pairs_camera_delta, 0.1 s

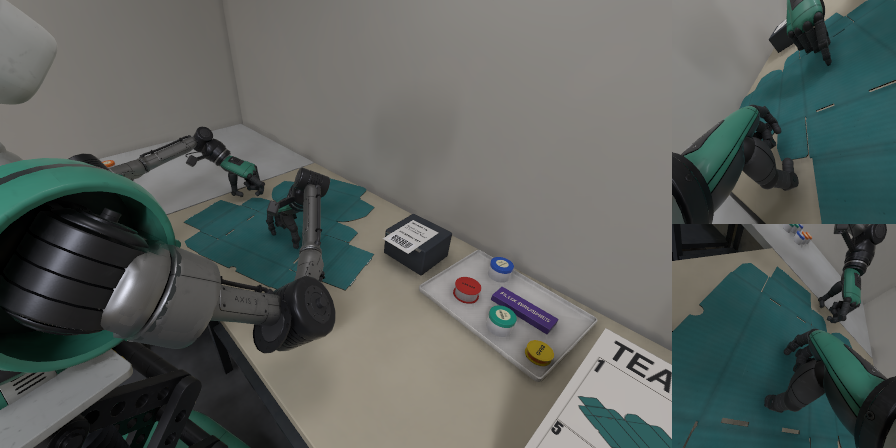R -139 35 937, 2 82 58, -76 -37 54, 50, tips 16 1 124, 15 89 125, 6 44 69, -10 40 61, -21 40 54. L -270 -85 1109, 18 83 53, -96 2 29, 27, tips 16 -18 107, 16 -76 107, 6 -44 74, -10 -40 66, -21 -39 60. Base. Camera 576, -2 -82 -57

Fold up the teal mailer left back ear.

R: position x=+2 y=+15 z=+8 rotation rx=-0.9 ry=+0.3 rz=-0.1 grip=-15 thumb thumb_x=-1 thumb_y=+5 thumb_z=+1 index index_x=+0 index_y=-1 index_z=+1 middle middle_x=+0 middle_y=+0 middle_z=-2 ring ring_x=+0 ring_y=+1 ring_z=-2 little little_x=+1 little_y=+0 little_z=+0 | L: position x=+1 y=+1 z=+3 rotation rx=-0.1 ry=-0.1 rz=+0.1 grip=+1 thumb thumb_x=+0 thumb_y=+0 thumb_z=+0 index index_x=+0 index_y=+0 index_z=+0 middle middle_x=+0 middle_y=+0 middle_z=-1 ring ring_x=+0 ring_y=+0 ring_z=+0 little little_x=+0 little_y=+0 little_z=+0 | base forward=+0 left=+0 turn_left=+0.0
